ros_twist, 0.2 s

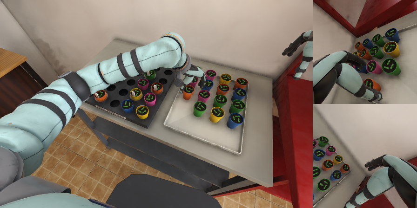R 505 -244 288, 0 0 -100, 100 0 0, 81, tips 13 -10 103, 18 89 104, 3 89 105. L 493 -4 138, 0 0 -100, -58 82 0, 68, tips 13 1 105, 18 -80 105, 3 -80 105. Base. Head 15 50. Camera 107 19 551, 56 17 -81, 26 -97 -2

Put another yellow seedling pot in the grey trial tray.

right_twist: {linear: {x: 0.000, y: -0.002, z: 0.000}, angular: {x: 0.00, y: 0.00, z: 0.00}}
right_gripper: {position: 0.081}
right_thumb: {thumb_x: 0.000, thumb_y: 0.000, thumb_z: 0.000}
right_index: {index_x: 0.000, index_y: 0.000, index_z: 0.000}
right_middle: {middle_x: 0.000, middle_y: 0.000, middle_z: 0.000}
left_twist: {linear: {x: -0.047, y: -0.201, z: -0.004}, angular: {x: 0.00, y: 0.00, z: 0.00}}
left_gripper: {position: 0.068}
left_thumb: {thumb_x: 0.000, thumb_y: 0.000, thumb_z: 0.000}
left_index: {index_x: 0.000, index_y: 0.000, index_z: 0.000}
left_middle: {middle_x: 0.000, middle_y: 0.000, middle_z: 0.000}
cmd_vel: {linear: {x: 0.000, y: 0.000}, angular: {z: 0.00}}
head: {pan: 0.00, tilt: 0.00}
